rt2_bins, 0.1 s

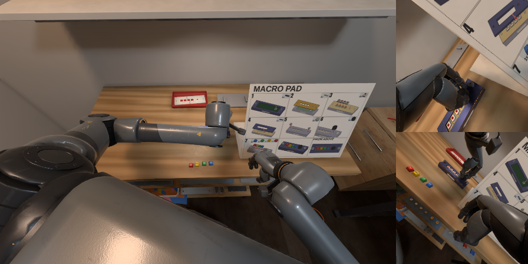R 370 -101 53, -5 -3 -100, 85 52 -5, 31, tips 17 23 123, 26 71 125, 6 71 125, -13 40 67. L 517 75 50, -1 6 -100, -100 3 2, 15, tips 17 -32 123, 25 -63 124, 6 -63 124, -14 -42 56. Head 22 56. Camera 116 27 596, 52 21 -83, 37 -93 0

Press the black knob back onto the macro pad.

0 128 128 128 128 128 128 172 128 128 128 128 128 128 128 128 128 128 128 128 128 128 127 128 128 128 254 128 128 128 128 128 128 128 128 128 128 128 128 128 128
